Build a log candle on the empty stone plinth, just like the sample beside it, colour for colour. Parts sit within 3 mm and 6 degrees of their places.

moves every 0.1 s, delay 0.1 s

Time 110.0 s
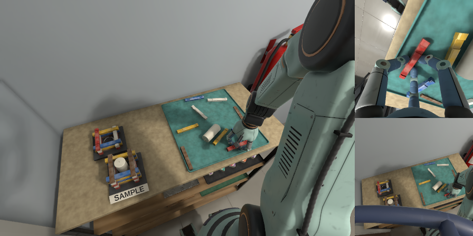C550 R567649342500600500462500593024t500480647i515510647m482511647e552512299 E478551

R498483500500502500500t500508497i495496496m508495496
R494474501500505500500
R482470502500510500500t500508497i495495497m505495497
R470472502500514500500t500507497i497495498m501496499
R459479502499516501500t500507498i497496498m503496499
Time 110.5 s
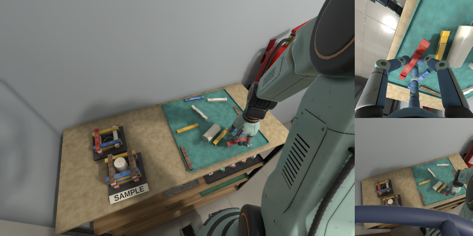C550 R559636343501600500476500597017t500482647i512509645m487509645e548507288 E478551

R452487503499516501500
R449493504499517501500
R447497504500517502500
R445500503500518502500
R446501501499518502500
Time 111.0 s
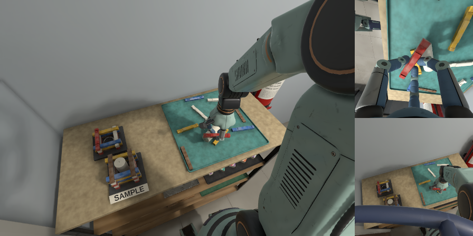C550 R531631344500600500508500600017t500481647i512509645m488509645e541506285 E478551

R446500501499517502500
R444500502499517502500
R446499503499517502500
R447499504499517502500
R448499503499517502500
